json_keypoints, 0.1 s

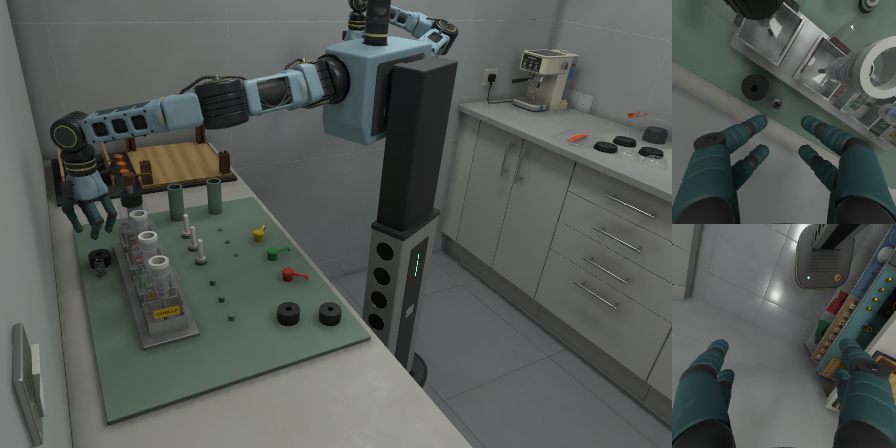R 340 -330 348, 0 0 -100, 0 100 0, 112, tips 19 -66 131, 19 66 131, -19 66 131, -19 -66 131. L 302 699 151, -1 -1 -100, -99 -13 1, 34, tips 18 25 131, 19 -25 131, -19 -25 131, -19 25 131. Base. Camera -693 1189 736, 50 -72 -48, -80 -60 6
{"right": {"points": [340.7, -330.3, 467.9, 340.5, -396.1, 347.9, 340.5, -264.4, 347.9], "thumb": [18.6, -65.9, 131.2], "index": [18.6, 65.7, 131.2], "middle": [-18.6, 65.7, 131.2], "ring": [-18.6, -65.7, 131.2]}, "left": {"points": [303.0, 699.6, 270.8, 275.6, 695.2, 151.0, 329.1, 702.4, 150.7], "thumb": [18.3, 25.1, 130.6], "index": [18.6, -25.1, 131.3], "middle": [-18.6, -24.7, 130.7], "ring": [-18.6, 24.6, 130.9]}, "base": [0.0, 0.0, 0.000]}

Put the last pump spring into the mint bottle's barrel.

{"right": {"points": [340.1, -330.6, 467.9, 339.9, -396.4, 347.9, 339.9, -264.7, 347.9]}, "left": {"points": [307.9, 708.1, 223.5, 282.9, 696.9, 103.5, 331.8, 720.1, 103.4], "index": [18.6, -25.1, 131.2], "ring": [-18.6, 24.1, 131.0]}, "base": [-0.1, -0.1, 0.000]}
